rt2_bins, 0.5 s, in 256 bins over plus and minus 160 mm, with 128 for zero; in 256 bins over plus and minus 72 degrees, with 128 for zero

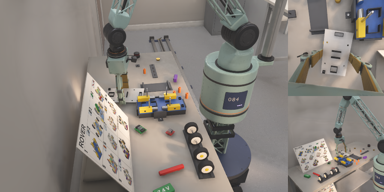R 118 -609 26, -7 6 -100, 98 -19 -8, 115. Base. Camera 1237 -593 798, -81 6 -58, 10 99 -3

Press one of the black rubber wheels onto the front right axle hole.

0 125 129 158 128 128 128 106 128 128 128
